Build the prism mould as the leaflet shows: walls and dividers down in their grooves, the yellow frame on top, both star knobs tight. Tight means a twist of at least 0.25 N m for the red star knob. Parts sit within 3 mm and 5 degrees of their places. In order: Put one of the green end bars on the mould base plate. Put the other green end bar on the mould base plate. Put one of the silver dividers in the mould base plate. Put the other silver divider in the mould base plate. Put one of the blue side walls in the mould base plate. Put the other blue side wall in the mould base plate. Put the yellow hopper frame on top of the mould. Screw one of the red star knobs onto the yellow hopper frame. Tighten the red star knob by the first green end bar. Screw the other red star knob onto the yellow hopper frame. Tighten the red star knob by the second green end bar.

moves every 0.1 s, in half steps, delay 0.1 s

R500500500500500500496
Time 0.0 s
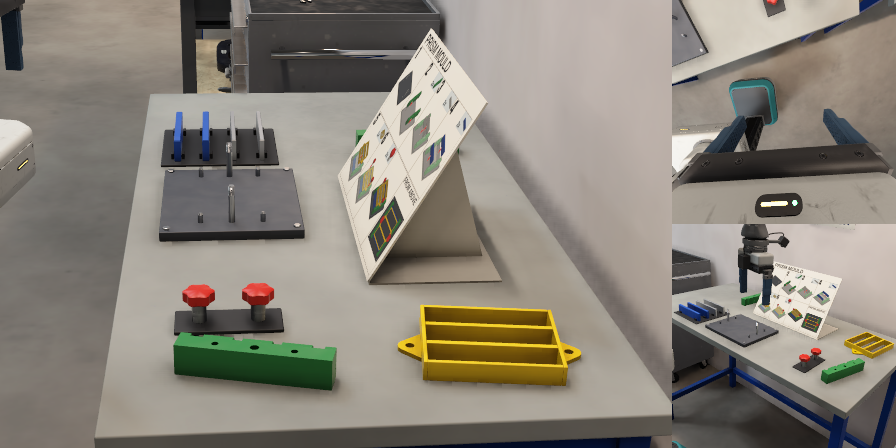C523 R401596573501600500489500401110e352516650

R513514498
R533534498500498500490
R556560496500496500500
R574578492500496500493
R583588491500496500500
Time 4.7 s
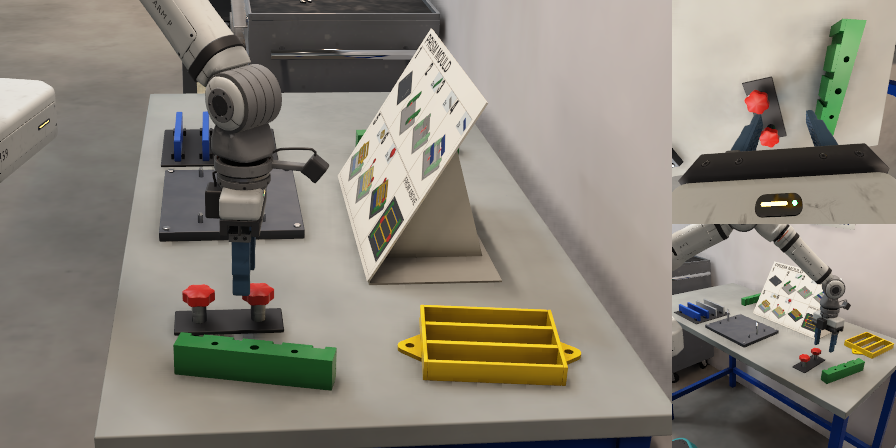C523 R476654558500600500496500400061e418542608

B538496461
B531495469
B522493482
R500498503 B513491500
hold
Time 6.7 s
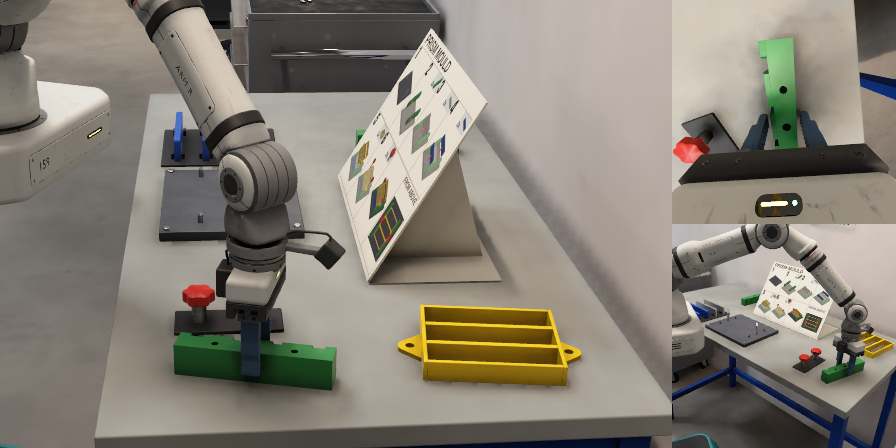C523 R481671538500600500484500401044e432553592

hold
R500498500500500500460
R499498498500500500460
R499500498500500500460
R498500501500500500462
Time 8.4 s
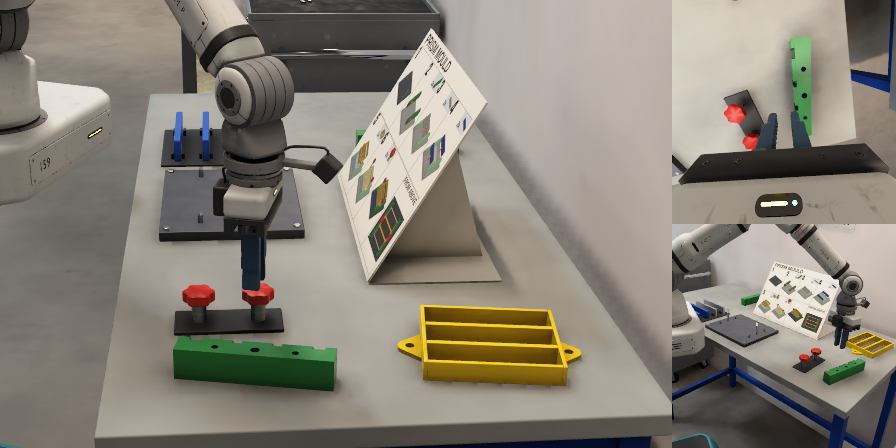C523 R479647548500600499486499401014e426533603

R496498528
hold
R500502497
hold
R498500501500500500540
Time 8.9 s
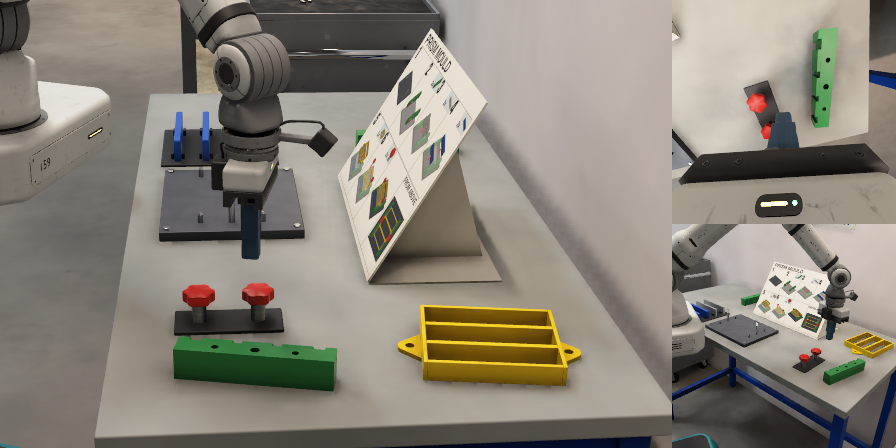C523 R478645557500600499489499401000e425527608

R498500501500500500540
R500500500500500500540
R500500500500500500540
R500500500500500500540
R500500500500500500540
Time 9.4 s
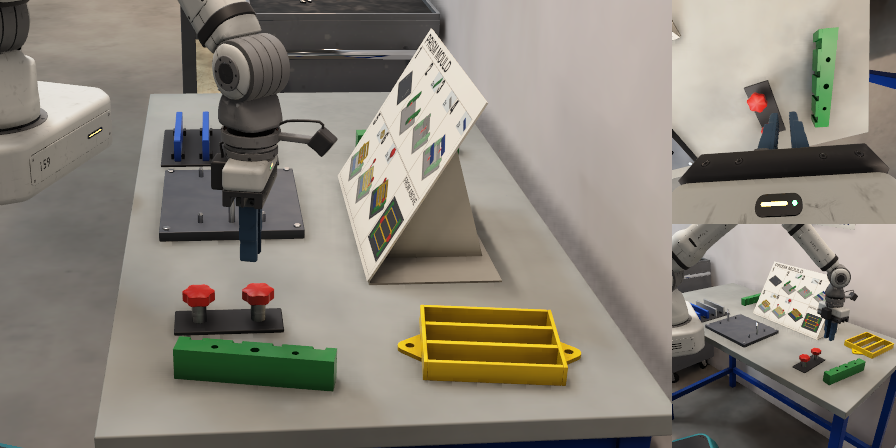C523 R478645557500600499489499401019e425527608

R500498500500500500540
R500500500500500500533
hold
hold
hold
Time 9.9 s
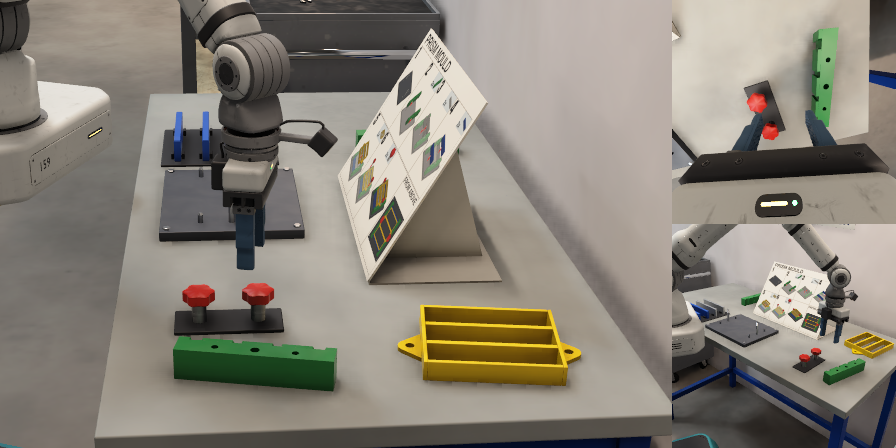C523 R478645557500600499489499401064e425527608

hold
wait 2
R504510475500500500497
R506524448500500500492
R510538423
R511544414
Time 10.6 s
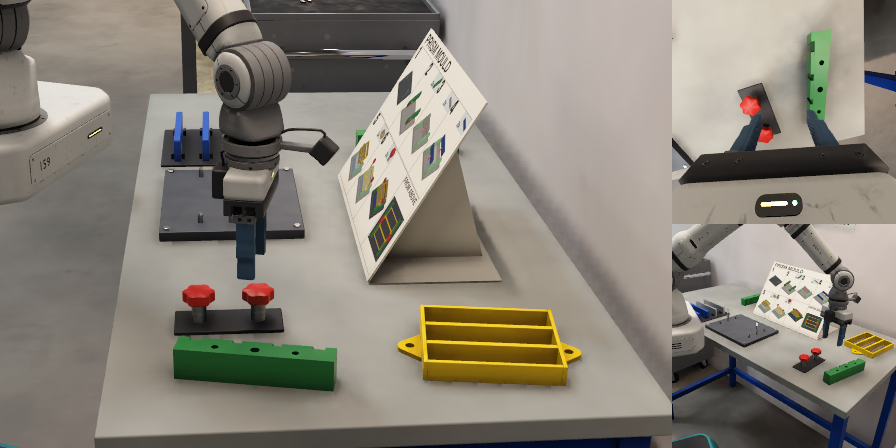C523 R479647552500600499489499401062e426531605

R509542428500502500500
R506534451
R502518476
R501506494499500498497
R500500500
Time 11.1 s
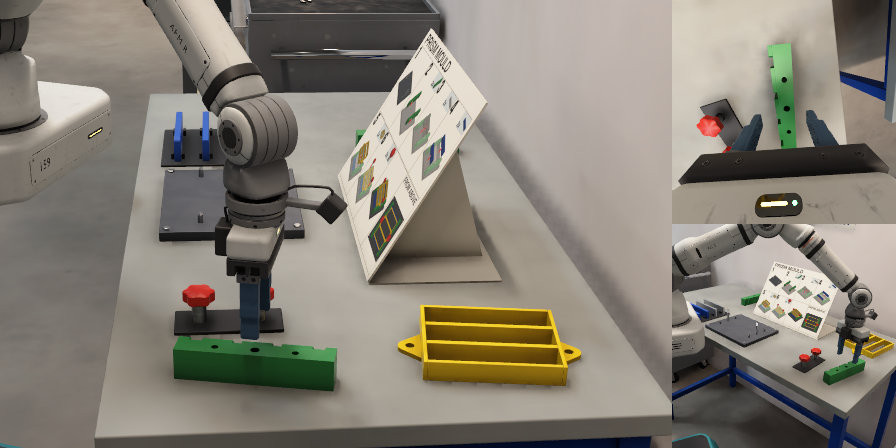C523 R481657537500600500488500401062e429545594

hold
hold
hold
R500518500
R500540500500500500493
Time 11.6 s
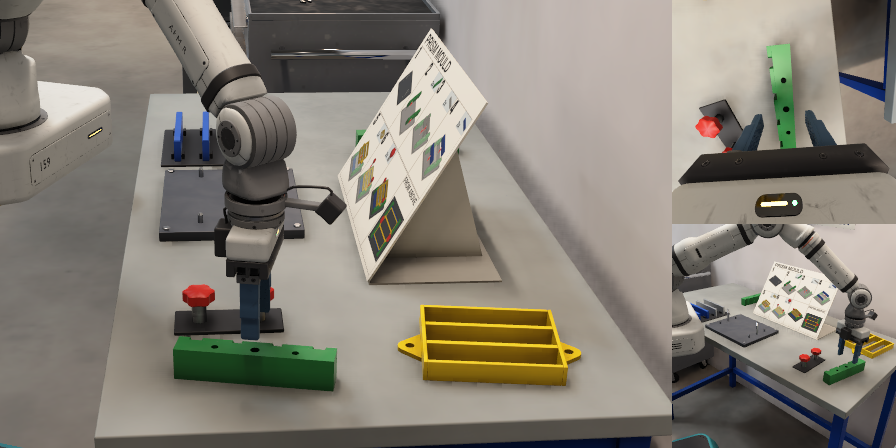C523 R481657536500600499488499401059e429545594

R500552500
R499548498500500500492
R500542500
R500536500
R500522500
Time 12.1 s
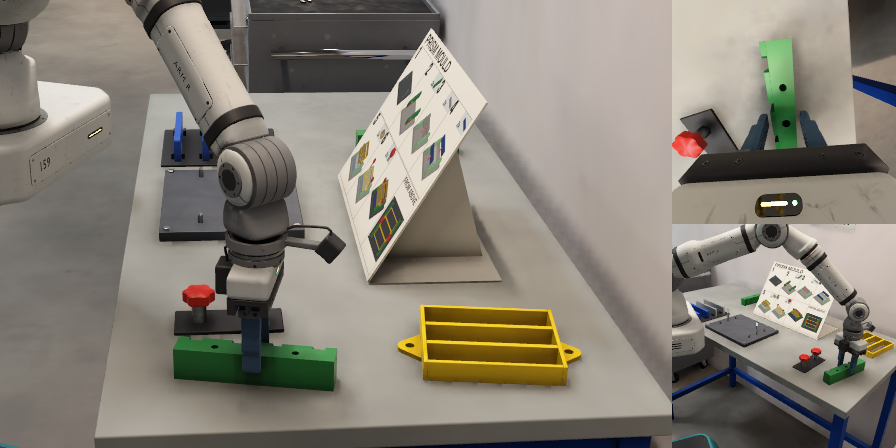C523 R481669536500600500488500401044e432552591

hold
hold
R498500501500500500460
R500500500500500500460
R500500500500500500460
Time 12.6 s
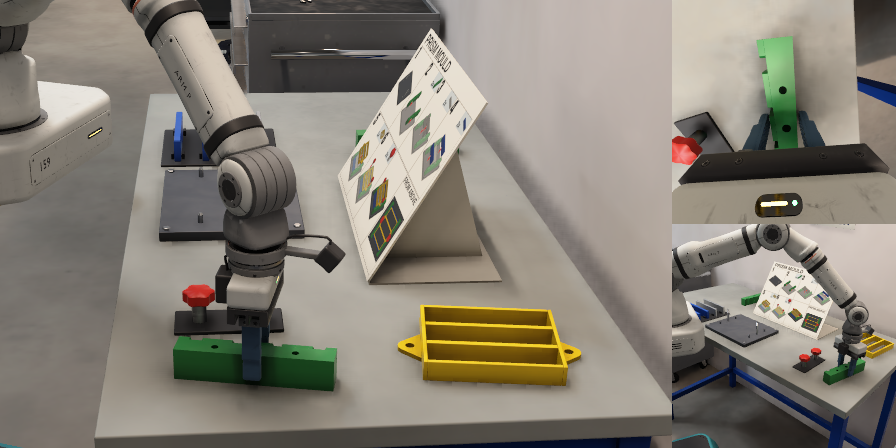C523 R481671536500600500488500401036e432554591

hold
hold
hold
R498470501
R500436503
R498404511500498500500
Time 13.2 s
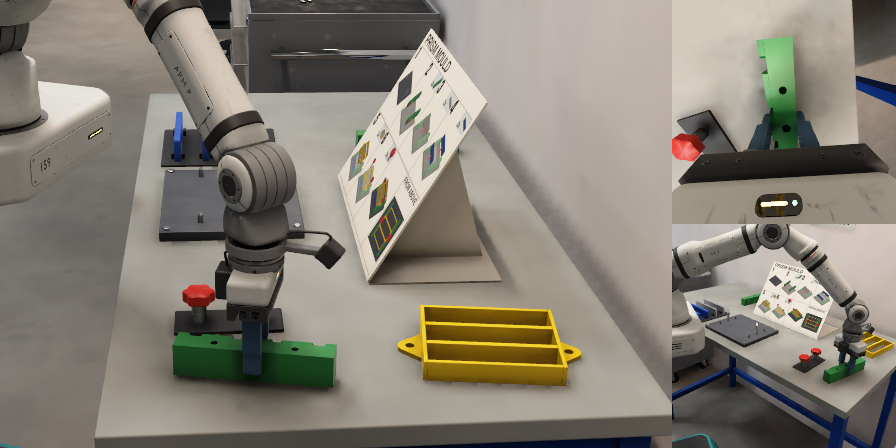C523 R481668536500600500488500401032e432553591

R496390525
R492400553500496500500
R489420583500496500500
R485452608500494500500
R484478619500494500500
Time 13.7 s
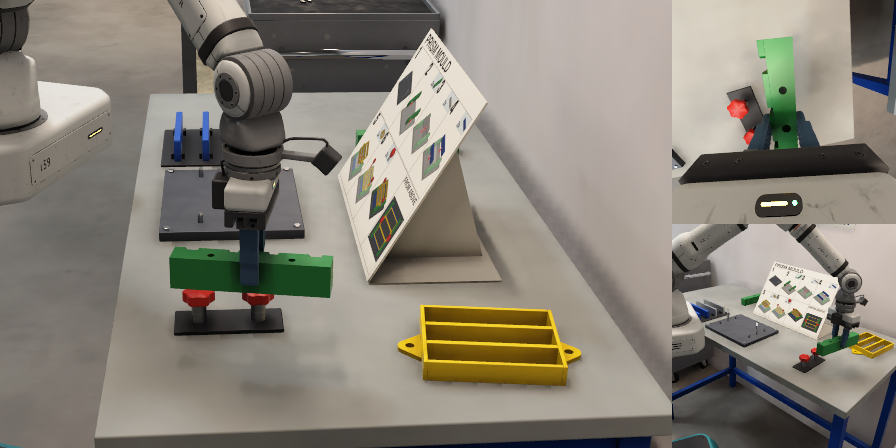C523 R479645550500600500491500400032e426533602

R483494625501492502500
R483496625501492502500
R481494626500492500500
R481494626500492500500
R482496627500492500500
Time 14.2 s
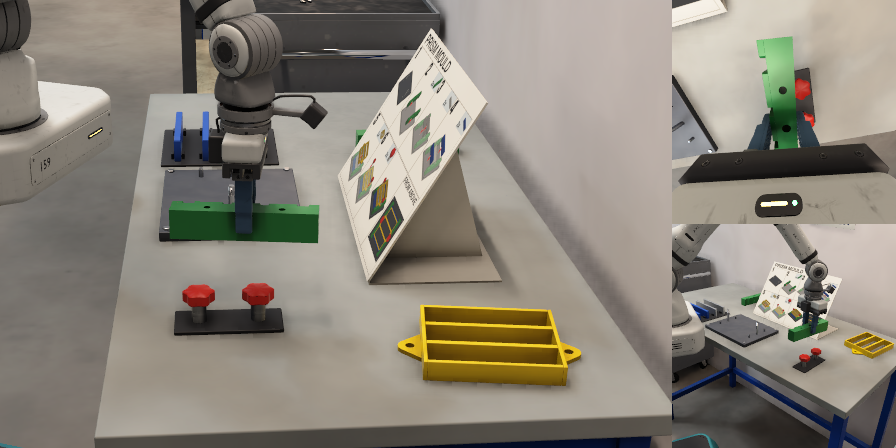C523 R474644583500600499498499400032e423518620

R484498626501494502500
R483496625501494502500
R483496625500492500500
R481496626500492500500
R483498625501492502500
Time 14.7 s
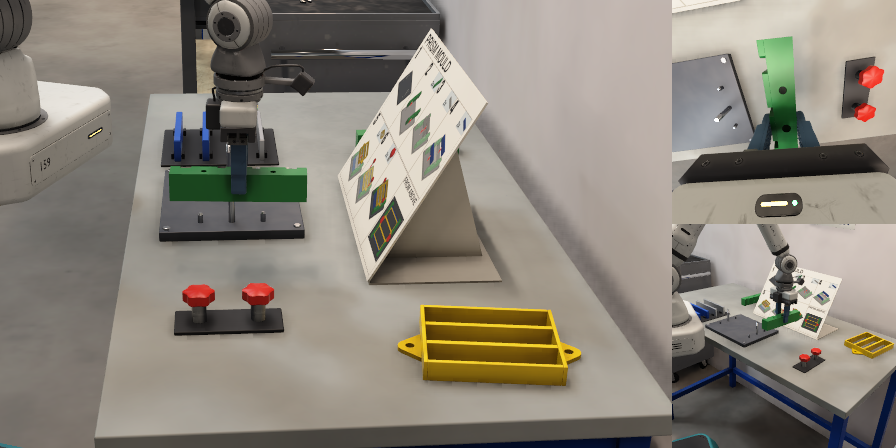C523 R470644617500600499505499400032e420510637

R484502619503494500500
R485508608502494499500
R488516581
R492524553501496502500
R499518526
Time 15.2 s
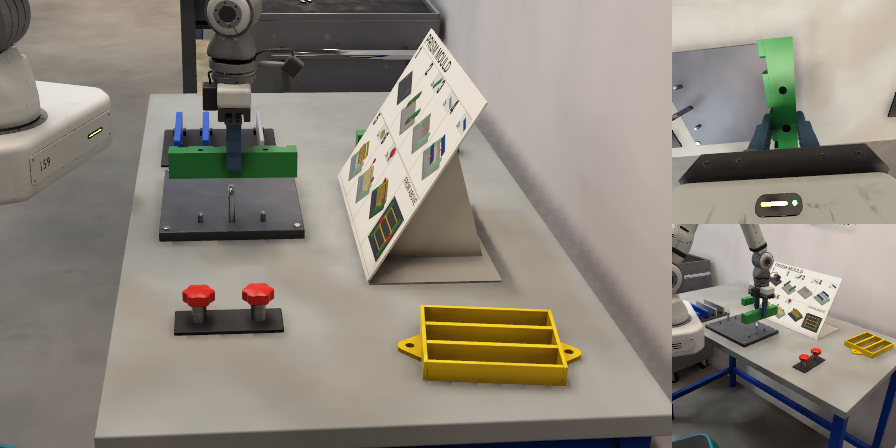C523 R466647644500600499510499400032e419507651

hold
hold
hold
R495494504
R492494506499502498500
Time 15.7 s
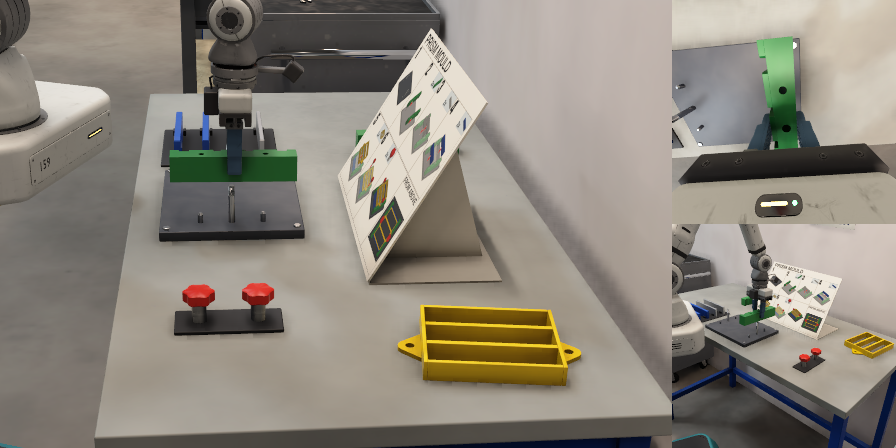C523 R466649646499600500510500401032e422508652

R492498503
R497504500500500500500
R500510500
R500510500
R498506501
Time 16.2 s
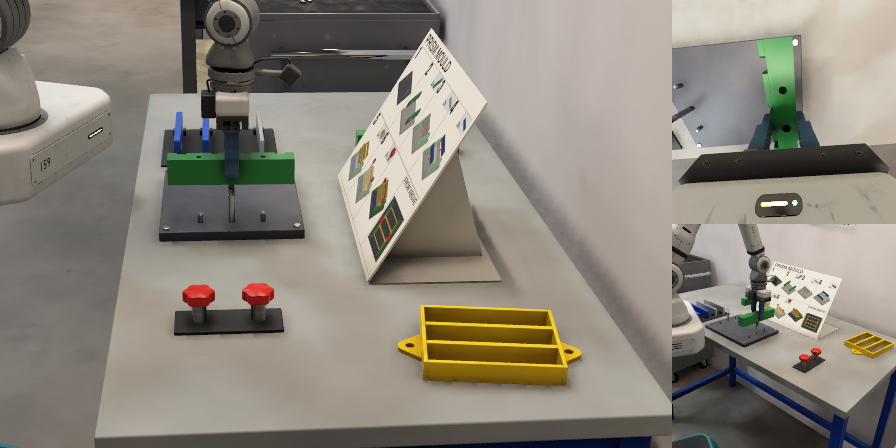C523 R465651646499600499510500400032e422509652

R500508500
R500514500
R500520500
R500526500
R498534501
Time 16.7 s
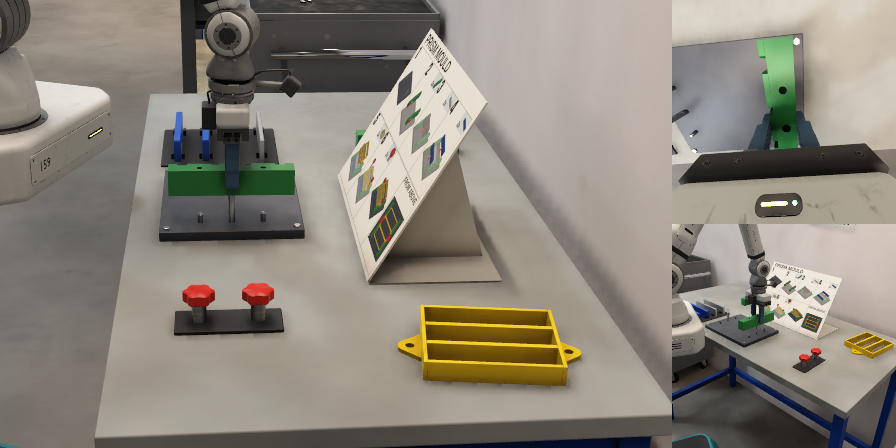C523 R465656646500600499510499400032e426511652

R500534500
R500530500
R500522500
R500518500
R500514500
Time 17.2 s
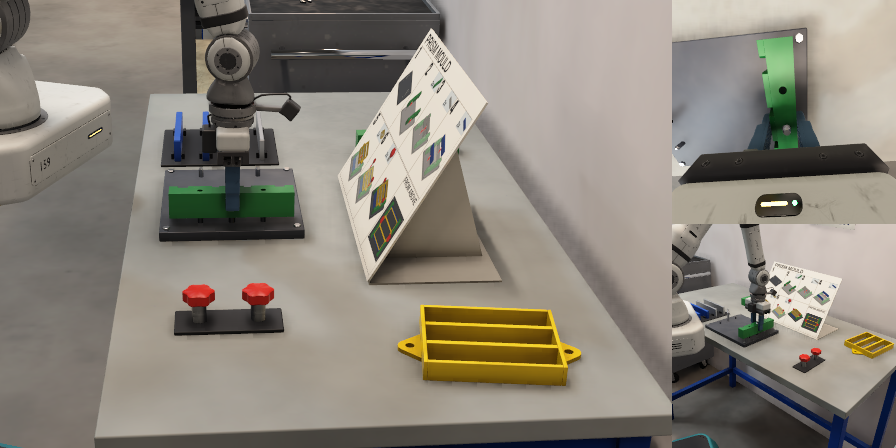C523 R465664646500600499510499400032e434517651

R500510500
R500504500
hold
hold
R500500500500500500516
hold
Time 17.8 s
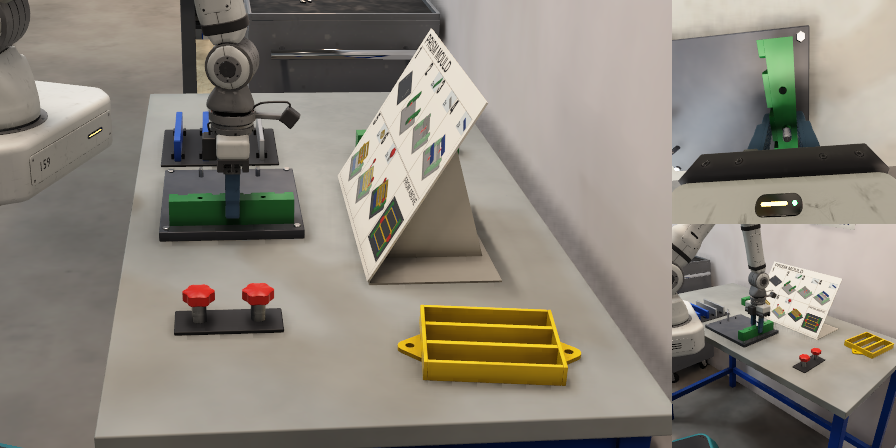C523 R465667646500600499510500400032e437519650

hold
hold
hold
hold
hold
hold
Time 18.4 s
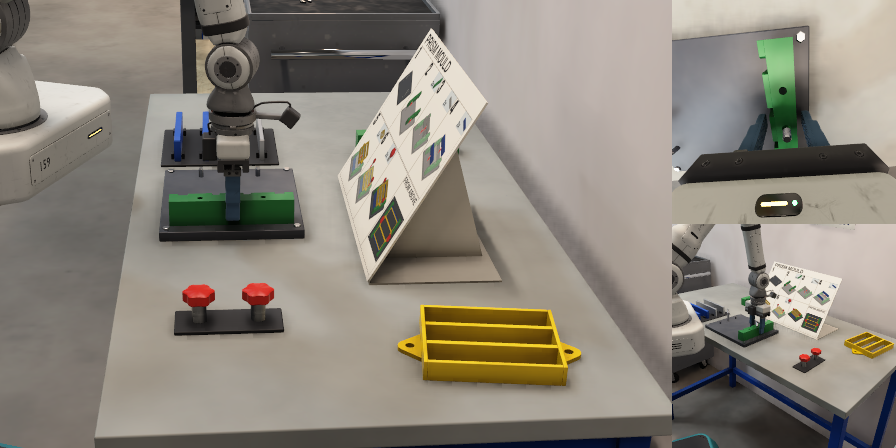C523 R465667646500600499510500400048e437519650

R498468501
R502438506
R515426531
R532434561500500500503
R551458589
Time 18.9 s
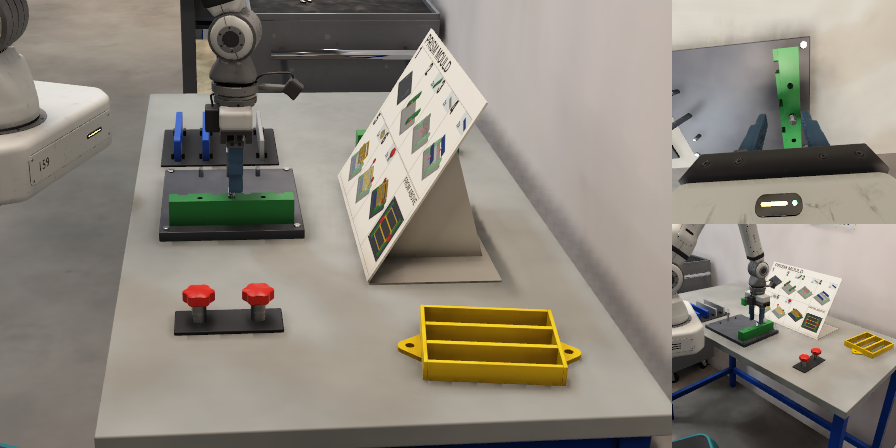C523 R467655651500600500510500400048e428513653

R559482606
R561498612
R562502614
R563500615
R563500615500500500503
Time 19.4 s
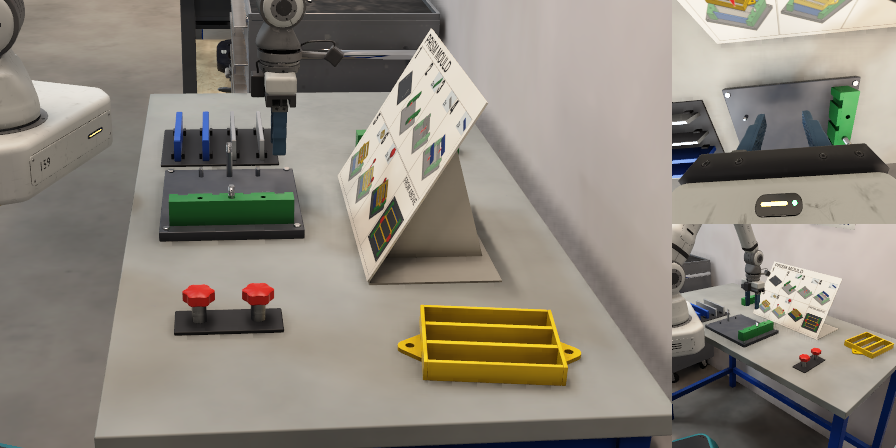C523 R483651679500600499510499400051e430514669

R563502615
R563502615
R566500613
R569500610502500499503
R574500607
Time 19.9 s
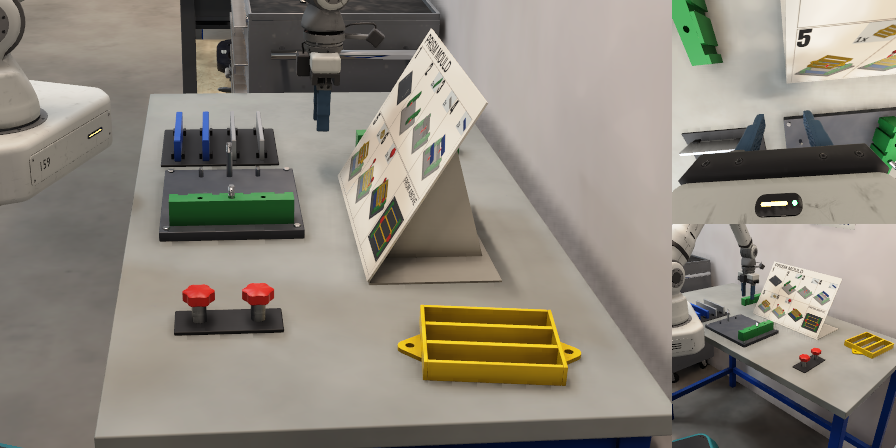C523 R500651710499600499510499400057e438524685

R579500603
R587500595
R596502583502500499503
R600504565
R603504548
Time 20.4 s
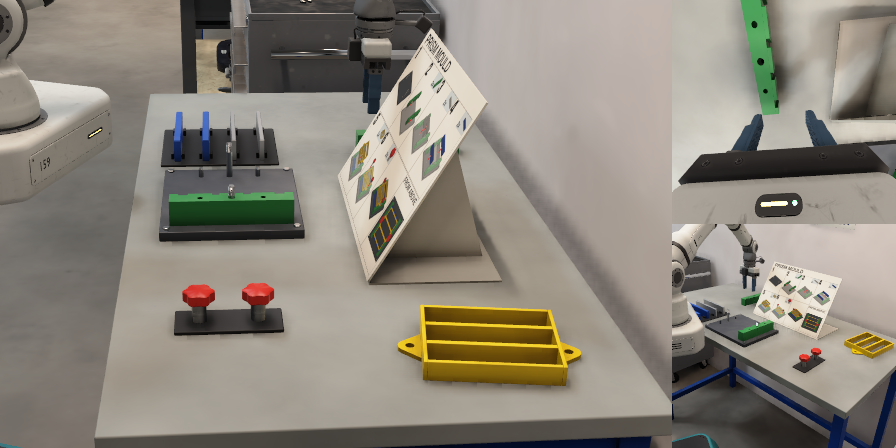C523 R523651735499600499510499400060e449544698

R584516530
R559532516
R532528506
R511512502
R503500500
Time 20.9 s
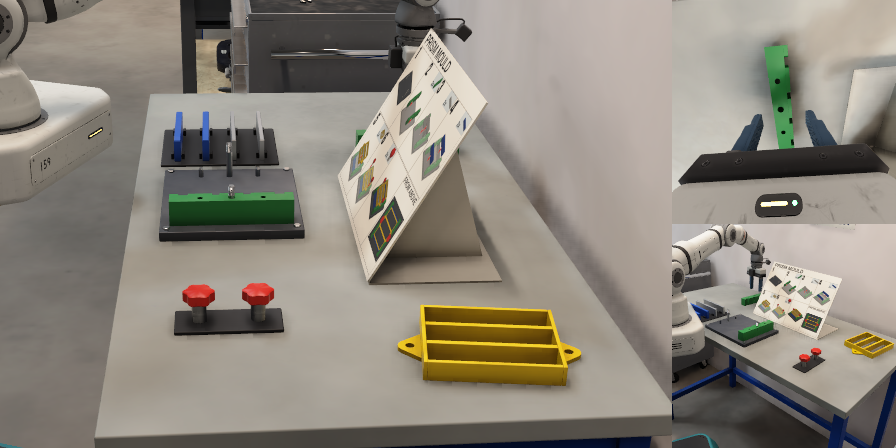C523 R539656742499600500510500400060e459570702

hold
hold
R498522501
R495542504500500500492
R495554504
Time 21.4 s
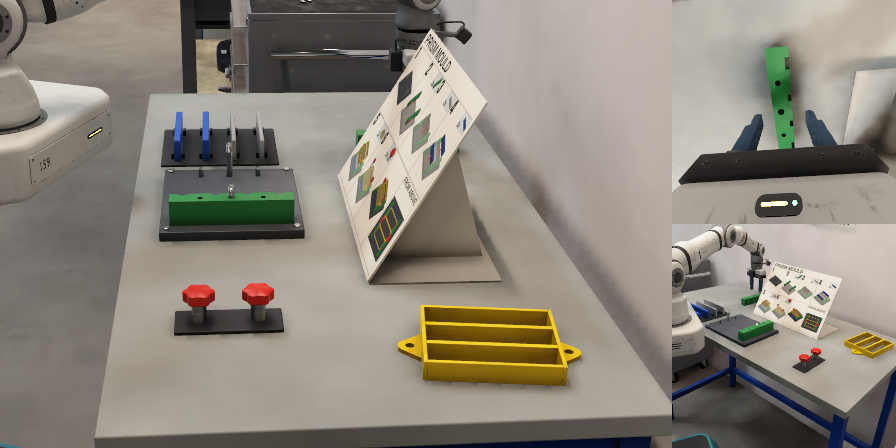C523 R538659742500600500510500400060e459571702

R497550502499500498484
R497544500
R500538500
R502522499
hold
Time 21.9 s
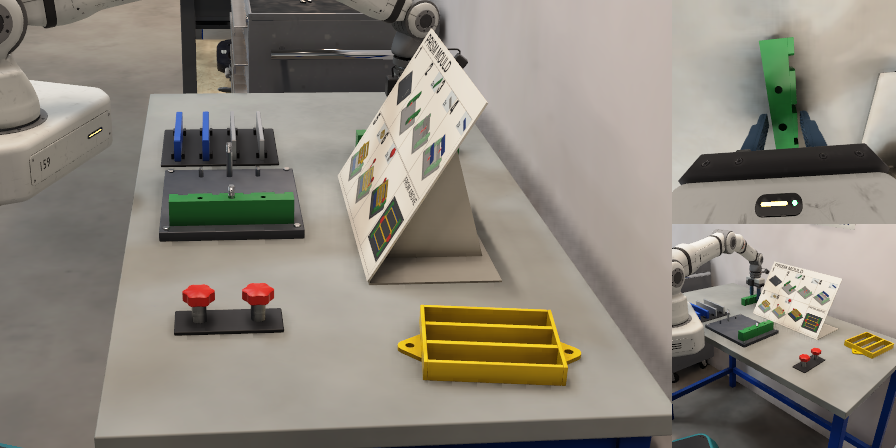C523 R538671742500600499510499400044e460578704

R500498500
R498498501502500499460
R500500500500500500460
R500498500500500500460
R500500500500500500460
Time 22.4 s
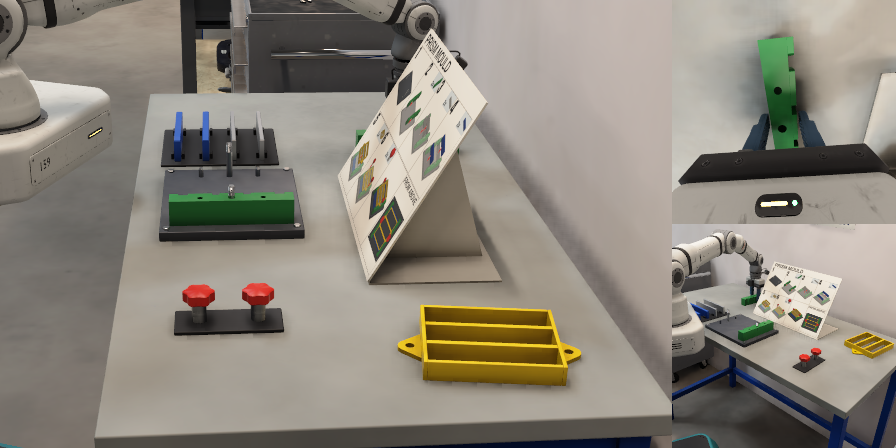C523 R538671742500600499510499400036e460578704

hold
hold
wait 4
R497472500
R488446497
R457434489
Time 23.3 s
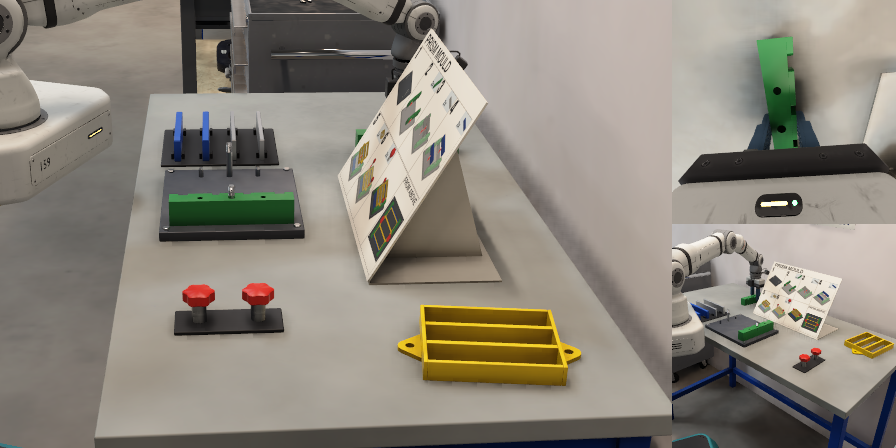C523 R538670742500600499510499400032e460577703

R422442478
R397456469
R388468463
R385476456
R389476451500500503500
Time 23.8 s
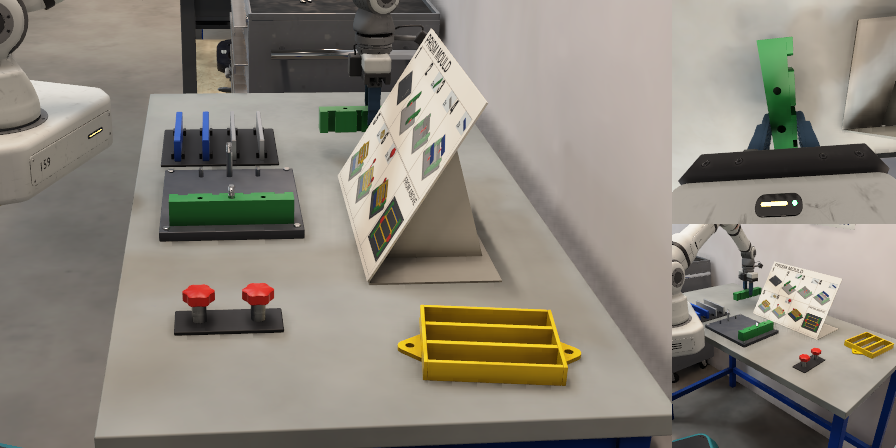C523 R518658736501600500510500400032e449546700

R391476444
R395476439
R398476433
R402476428
R407478425
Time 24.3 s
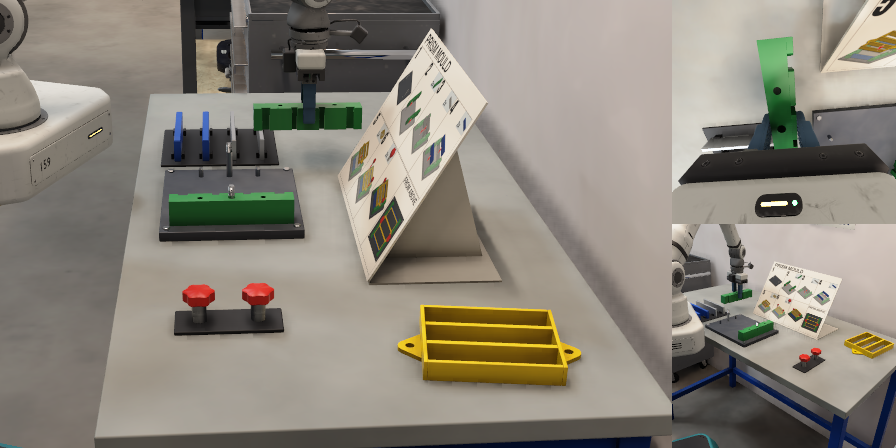C523 R489653721500600500510500400032e434524692

R410478419
R416480420
R421484424
R438492439
R455498456
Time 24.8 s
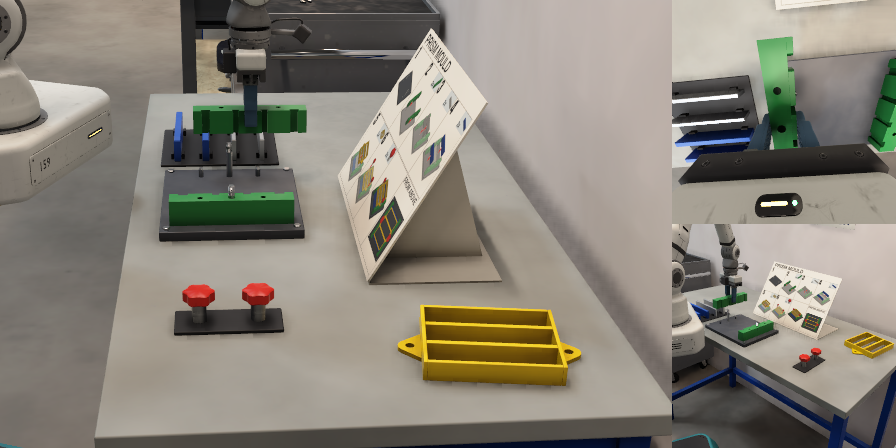C523 R466648700500600500510500400032e421510681

R476500478
hold
hold
hold
R500502500
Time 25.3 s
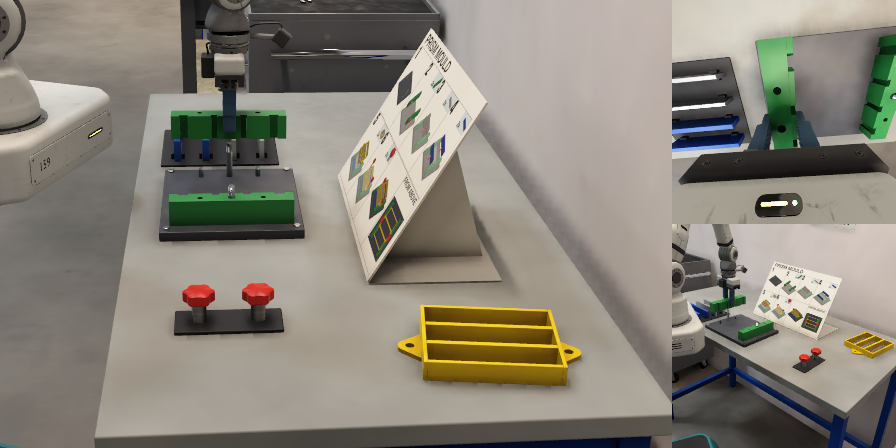C523 R460649694500600499510499400032e418508678

R498508501
R500510503
R500508503
R500508500
R499510498
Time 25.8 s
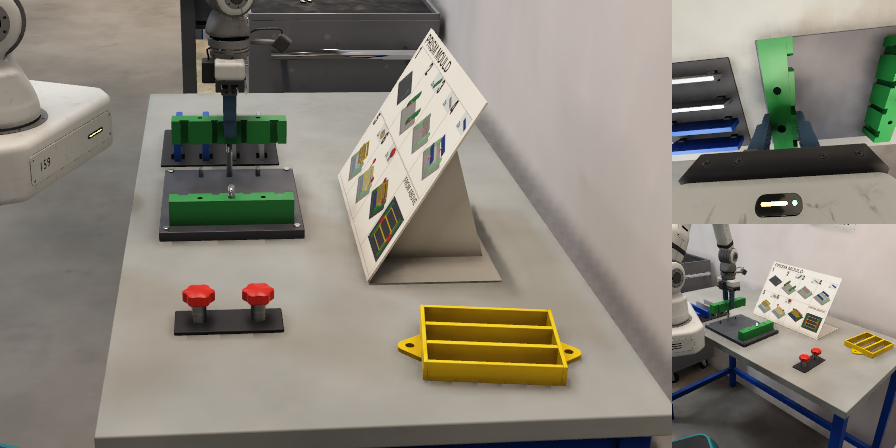C523 R460651694500600499510499400032e420509679

R499514498
R498518501
R498528501
R500534500
R500534500501500502500
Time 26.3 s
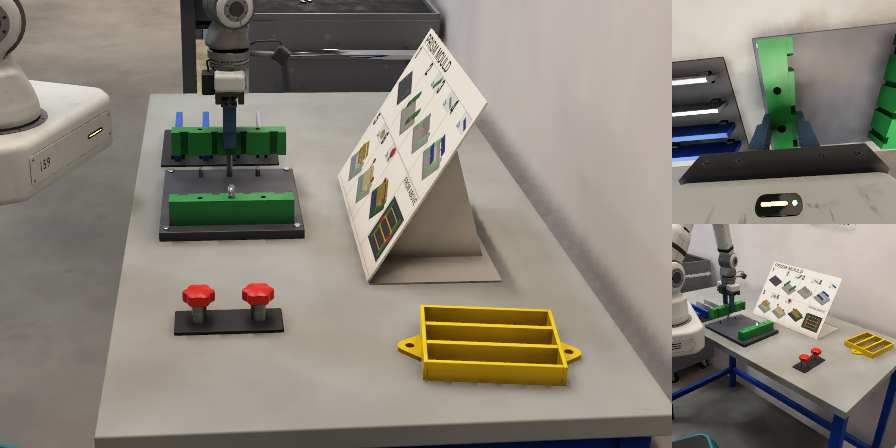C523 R460657694500600499510499400032e425513681

R500528500
R500522500
R498518501
R498516501
R500512500
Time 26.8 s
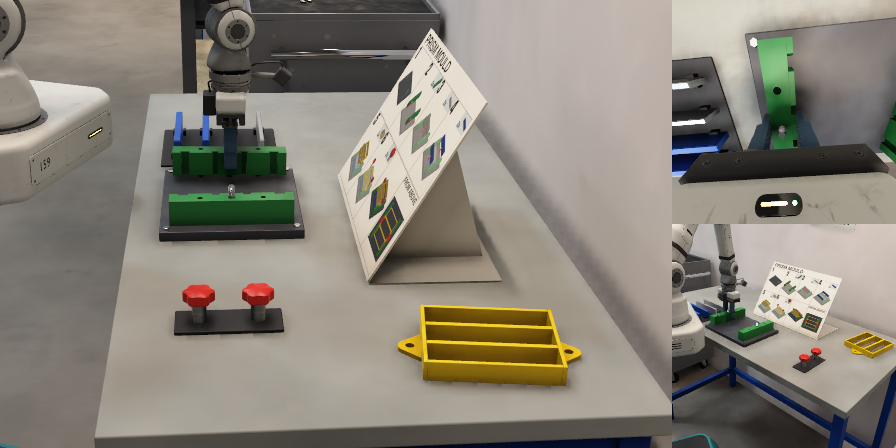C523 R460665694499600499510500400032e432518683

hold
R500500500
hold
hold
R500504500500500500516
hold
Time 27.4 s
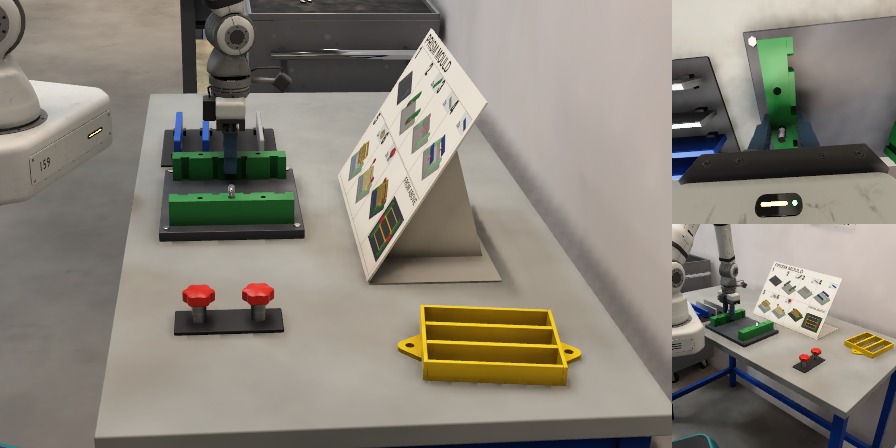C523 R460667694499600500510500400032e433519684

hold
hold
hold
hold
hold
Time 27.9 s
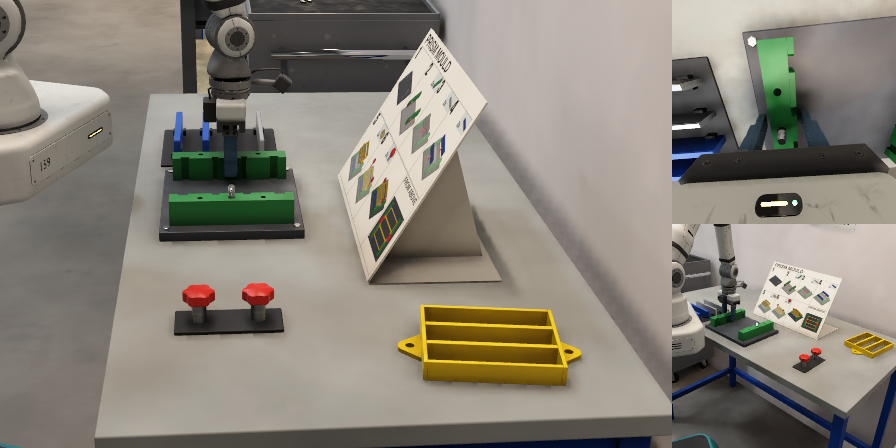C523 R460668694499600500510500400048e433520684

hold
R500468500
R501440504500504500500
R502434526499524498500
R509446548499546498497
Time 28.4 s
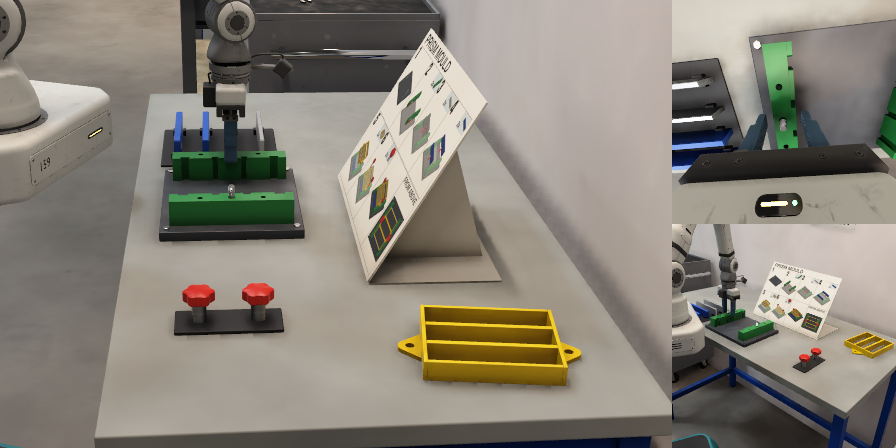C523 R460659695500600500507500400048e428515682

R514466566500558500500
R515484571500564500496
R515492571500566500500
R515492571500566500500
R514492569500566500500
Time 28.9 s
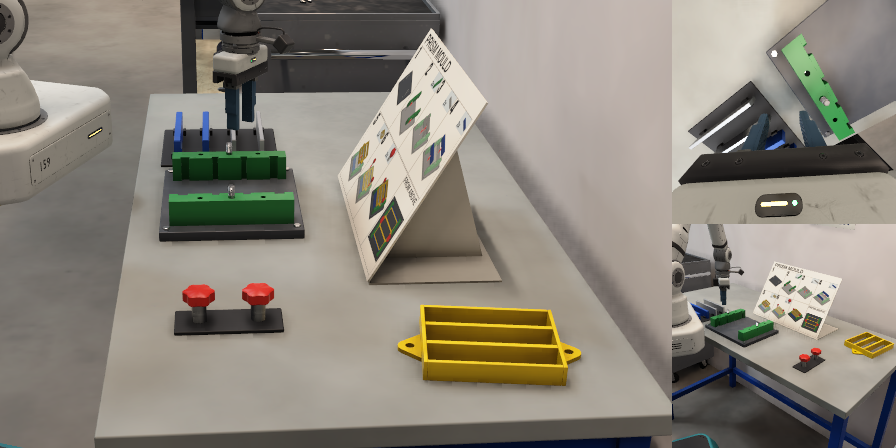C523 R463653713500600500453499412043e422513688

R514494569500566500496
R515494571499566498500
R515494571500566497500
R514494569502564499500
R513496568502562499497
